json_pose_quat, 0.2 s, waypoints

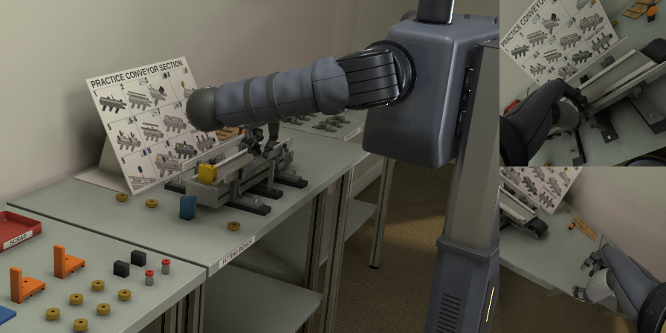R 391 -429 223, 0 0 -100, 99 15 0, 22, tips 15 21 124, 15 73 125, 7 44 74, -10 40 66, -21 39 60. L 448 -10 108, 0 -4 -100, -99 -15 1, 6, tips 15 -36 125, 23 -57 125, 6 -57 125, -10 -43 56, -22 -42 51. Base. Camera -524 1428 684, 54 -77 -33, -80 -59 7
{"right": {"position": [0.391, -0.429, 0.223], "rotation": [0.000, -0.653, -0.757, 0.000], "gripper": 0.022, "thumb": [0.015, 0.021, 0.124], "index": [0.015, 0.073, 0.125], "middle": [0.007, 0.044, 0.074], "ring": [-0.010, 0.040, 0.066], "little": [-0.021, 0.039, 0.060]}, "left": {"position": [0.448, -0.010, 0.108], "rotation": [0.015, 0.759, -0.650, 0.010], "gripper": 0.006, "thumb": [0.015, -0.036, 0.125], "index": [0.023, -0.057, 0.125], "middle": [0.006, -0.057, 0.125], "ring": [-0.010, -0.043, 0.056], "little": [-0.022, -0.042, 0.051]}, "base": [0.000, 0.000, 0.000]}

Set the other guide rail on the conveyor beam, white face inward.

{"right": {"thumb": [0.015, 0.020, 0.124]}, "left": {"position": [0.448, -0.010, 0.109], "gripper": 0.010, "thumb": [0.015, -0.034, 0.125], "index": [0.023, -0.060, 0.125], "middle": [0.006, -0.060, 0.125], "little": [-0.021, -0.042, 0.051]}}
